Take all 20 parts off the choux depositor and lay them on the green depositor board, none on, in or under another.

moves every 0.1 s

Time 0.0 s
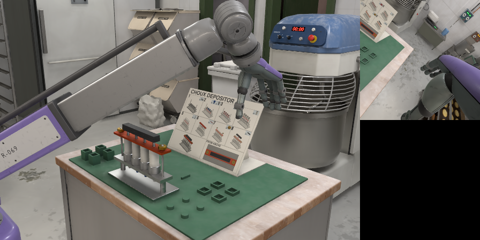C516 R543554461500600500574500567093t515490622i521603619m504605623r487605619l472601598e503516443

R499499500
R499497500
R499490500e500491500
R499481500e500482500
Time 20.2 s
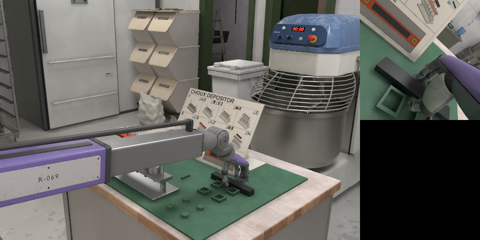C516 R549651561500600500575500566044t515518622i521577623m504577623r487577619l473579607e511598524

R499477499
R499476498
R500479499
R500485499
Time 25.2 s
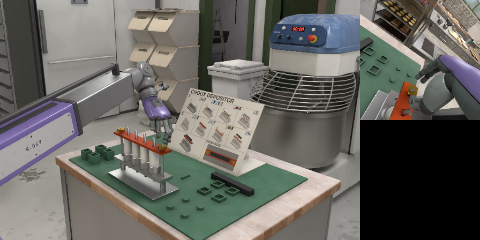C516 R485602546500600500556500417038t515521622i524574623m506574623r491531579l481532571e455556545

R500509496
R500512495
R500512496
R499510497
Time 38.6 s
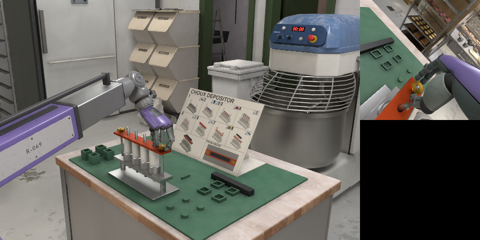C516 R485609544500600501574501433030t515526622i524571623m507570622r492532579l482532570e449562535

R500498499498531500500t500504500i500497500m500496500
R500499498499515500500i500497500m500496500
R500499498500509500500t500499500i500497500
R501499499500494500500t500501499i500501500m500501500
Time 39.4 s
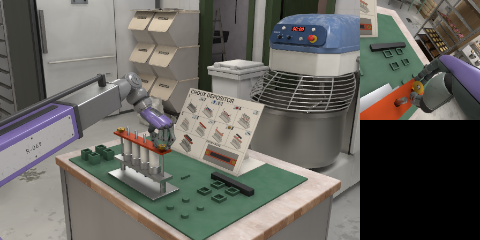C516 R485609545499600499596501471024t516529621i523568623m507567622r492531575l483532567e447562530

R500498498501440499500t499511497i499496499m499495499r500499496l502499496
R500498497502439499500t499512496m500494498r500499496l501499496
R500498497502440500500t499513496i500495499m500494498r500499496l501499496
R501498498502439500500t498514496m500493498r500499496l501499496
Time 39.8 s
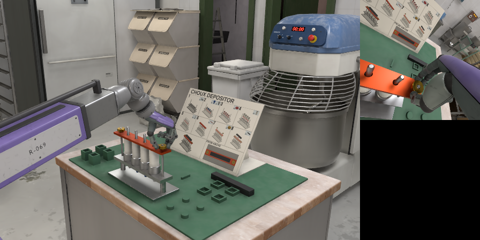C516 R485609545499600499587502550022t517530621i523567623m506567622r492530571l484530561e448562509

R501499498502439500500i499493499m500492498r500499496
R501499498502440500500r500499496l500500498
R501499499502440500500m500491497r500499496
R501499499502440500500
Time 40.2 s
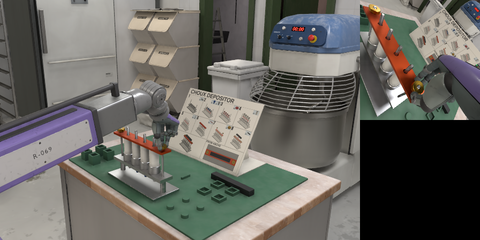C516 R485609544500600499523501597022t515530622i523567623m506567623r492528567l483530558e463562499

R501499499501439501500r500500496l500501499
R501498499501450501500t500507498i500497500m500496499r500500499
R501498499501470501500t501500500i500501500m500501500r500500501l500500501
R500498499501486501500l500499501
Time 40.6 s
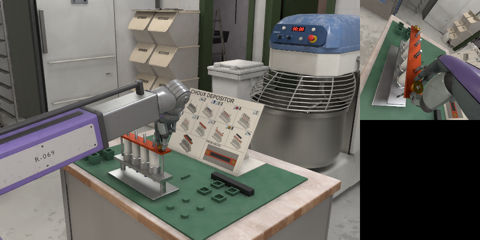C516 R485609544500600500467500594025t516528622i523568623m506568623r492528567l483530558e479562502

R500499499500493501500t499500500i500501500m500501500
R500499499500495501500t499500500i500501500m500501500
R500499499500495500500t499499500i500501500m500501500
R500499499500509500500t499496499i500504500m500504500
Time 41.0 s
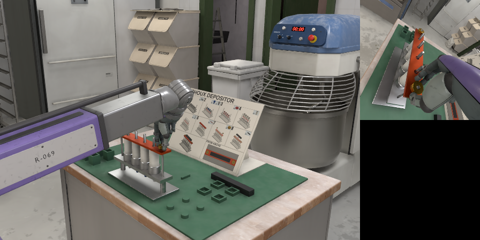C516 R485609544500600500461500592027t516527622i523569623m506569623r492528567l483530558e482562503

R500499499500533500500t499496499i500503500
R499499498500552500500r500500501l501500501
R498498498500560500500t500498500r500500503l500501505
R499498499500562499500i500501500
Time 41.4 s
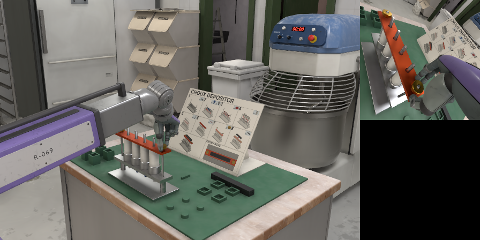C516 R485609544498600499528501596034t515523621i523572623m506573623r492528569l483530561e467562499

R499498499500562499500t500499501r499502506l499502508
R499498500500562498500r499502505
R499498500500562498500r499502505l500501503
R500498500500562498500l500501502
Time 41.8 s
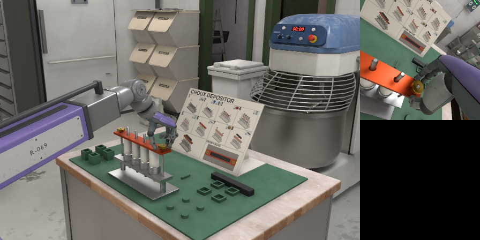C516 R485609544498600500590502544035t515522622i523573623m506573623r491530576l482531567e450562506

R501499499500562499500r500501502l500501502
R501499499499563499500r500501502l500501502
R500499500499562499500l500500503
R500498500499562499500t500504500i500497500m501497500
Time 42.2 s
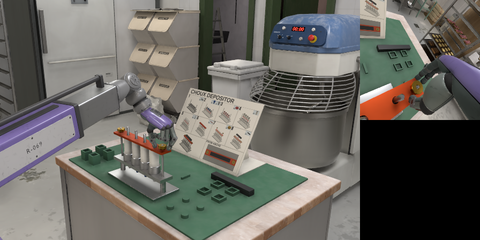C516 R485609544499600501593501463035t515522622i523573623m506572623r491531578l482532569e446562526

R500498499499562500500t500505500i500495500m501495500l500500502
R500498499498550500500t500505500i500495500m500495500
R500499499498527500500t500502500i500499500m500499500
Rt500507498i500497499m500498499r500499498l501500499
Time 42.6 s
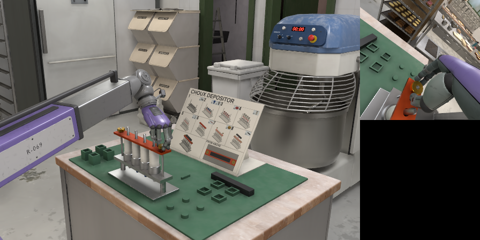C516 R485609545500600501559500420027t515527622i523568623m506568623r491532579l482532570e454561542

R500499498499502500500t501513496i500494499m500495498r500499496l501499497
Rt502516494i499492498m499493497l502499496
Rr500499496l502499496
R500499498500496500500t502516495i499492498m500494498r500499496l502499496
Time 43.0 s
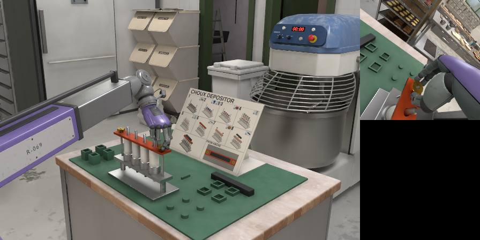C516 R485609545500600500559500419023t515528621i523567622m506566622r491530575l484531565e454562543

R500499498501477500500r500499496l501499496
R500498498501457500500i499493499r500499496l501499496
R500498498500444500500r500499496
R500499498500441500500r500499496l500500498
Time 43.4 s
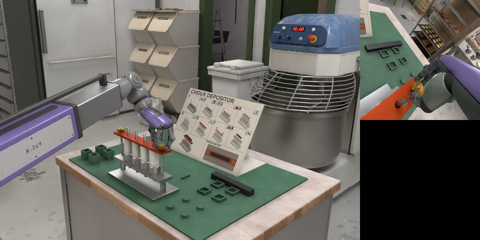C516 R485609545499600499593501464022t516529621i523567623m506566622r492529570l484530560e447562532

R500499498501440500500i499492498r500499496
R500499498502441500500
R500499499502441499500t500515495r500500496l500501499
R500499499502440499500
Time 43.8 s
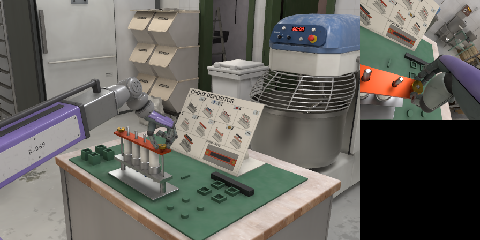C516 R485609544499600499590501543022t516529621i524567623m506566622r492528567l483530558e447562511

R500499499501440500500
R500499499501441500500r500500497l500501499
R500499499502440501500
R500499499502440501500
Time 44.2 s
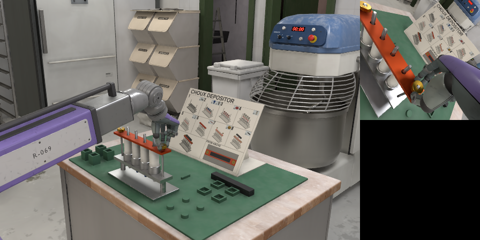C516 R485609544500600499532501595022t515530621i524567623m506566622r492528565l483531557e461562499

R500499499501440501500t501514496m500493498r500500497
R500498499501443501500t501510497i499494499m500495499r500500498
R500498499501460501500t500504499i500498500m500498500r500500499
R500498499501479501500t501500500i500501500m500501500r500500501
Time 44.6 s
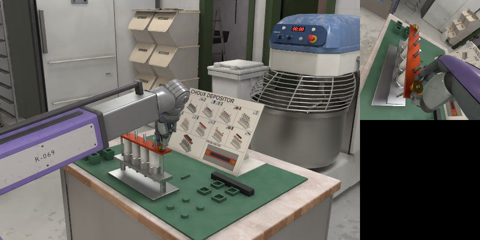C516 R486609545501600500471500596023t515529622i524568623m506566622r492528564l483531556e479562502

R499499499500491501500t499500500
R499499499500495501500t500500499i500501500m500501500
R500499499500496501500t500500499i500501500m500501500
R500499499500500500500t500498500i500503500m500503500
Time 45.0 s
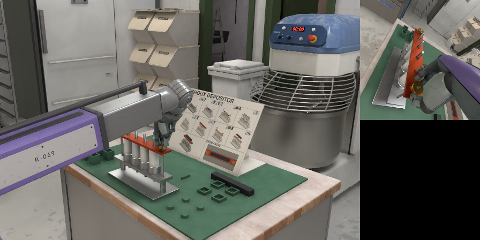C516 R485609545500600500461500592027t515527621i524569623m506568622r492528565l483531557e481562503

R500499499500520500500t500497500m500504500
R499499498500543500500i500501500m500502500
R499498498500557500500t500497500m500501500r500500503l500500503
R499498499500560500500i500501500m500501500r500501506l500500505
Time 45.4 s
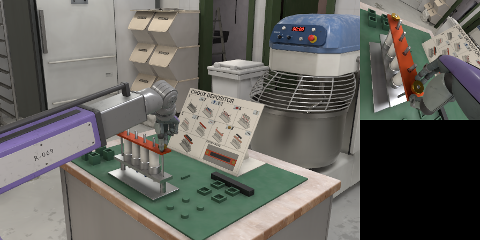C516 R485609544499600499516501599032t515524621i524571623m506571622r492528567l483531558e470562499

R499498499500561499500i500502500l500500509
R499499499500561499500m500501500r500500505l500499507
R499498499500561498500r499502506l499501507
R500498500500561498500r499502505l500501505
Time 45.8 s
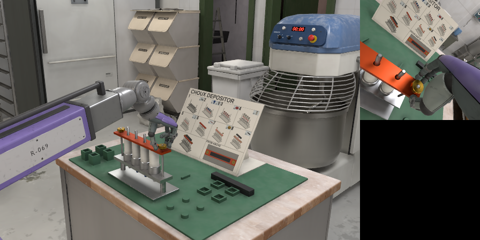C516 R485609544498600500583502555035t515523621i524573623m506573622r492530575l482531567e452562504

R500498500500560498500r499501502l500502504
R501499500500560499500r500501502
R501499500499561499500l500501502
R500499499499561499500t500501500m500499500
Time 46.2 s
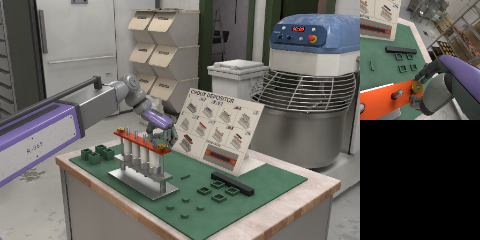C516 R485609544499600501597501477035t515523621i524573623m506573622r491532578l482532570e446562522

R500498499498561499500t500504500i500497500m500496500
R500498499498557500500
R501498500499541500500i500497500m500496500
R501499499499523500500t500503500i500497500m500497500
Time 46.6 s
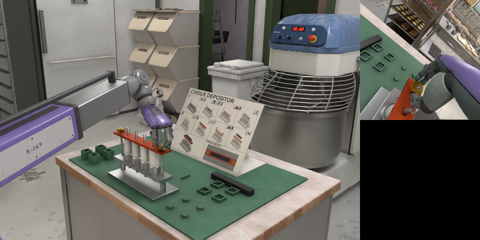C516 R485609545500600501563501423028t515526622i524569623m506568622r491532579l482532570e452561540

R500499498499511500500t500498500i500497500
R500499498499504500500t500501500i500501500m500501500
R500499499500482500500t501507498i500499499m500498499r500499497l501500499
R500499499500458501500t501512497i499496499m500495498r500499496l501499496
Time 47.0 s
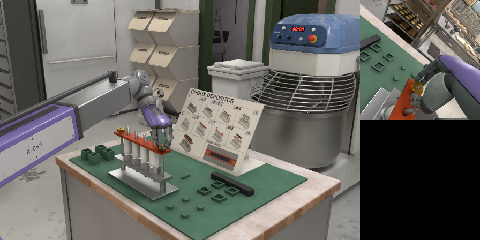C516 R485609545500600500570500429025t515527621i524568622m506567622r492531578l482532569e453561541

R499499498500444500500t501513496i499495499m500494498r500499496l502499496
R500499498501440499500t500513496i499495499m500494498r500499496l502499496
R500498498501439499500t500514496i499494499m500493498r500499496l501499496
R500498498501439500500r500499496l501499496
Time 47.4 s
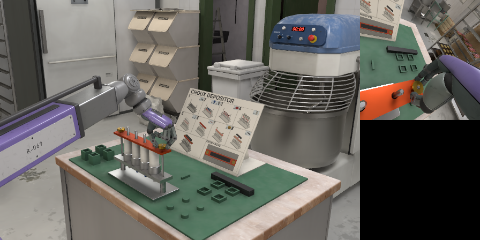C516 R485609545499600499600501501023t516529621i523567622m506566622r492530573l483531564e445562522

R500498498501439500500r500499496l501499496
R500499498502439500500t499513496r500499496l501500496
R500499498502439499500r500499496
R501499498502439500500r500499496l500500498
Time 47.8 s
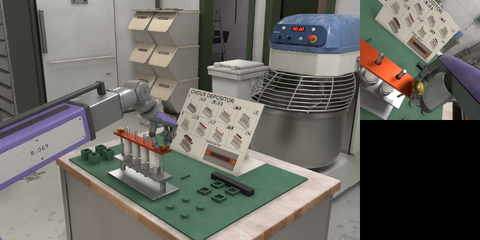C516 R485609544500600499568501574022t516529621i523567622m506566622r492529569l484530559e452562504

R501499498502439500500i500494499r500499496l500500498
R501499498502439501500
R500499499502440501500t499512496r500500497l500501499
R500499499501443501500t499509497i499495499m500494498
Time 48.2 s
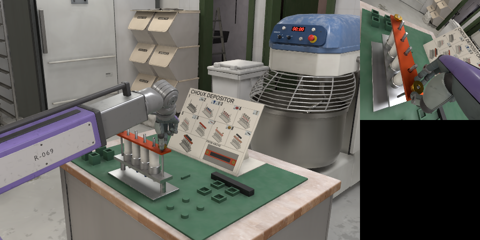C516 R485609544500600499492501600022t515529621i524567622m506566622r492528565l483531557e471562499

R500498499501460500500t500503499i500499499m500498499r500501500l500500501
R500498499501479501500t501500500i500501500m500501500r500500501
R500498499500491501500i500501500
R500498499500494501500t499500500i500501500m500501500
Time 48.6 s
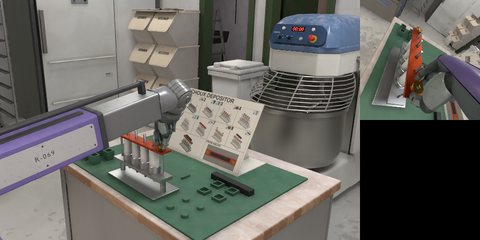C516 R485609544500600500464500593025t516528621i524568622m506568622r492528567l483531557e480562503

R500499499500495500500t499499500i500502500m500501500
R500499498500499500500t499497500i500503500m500503500
R500499499500521500500
R499499499500544500500t500497500i500501500m500503500r500500502l500500502
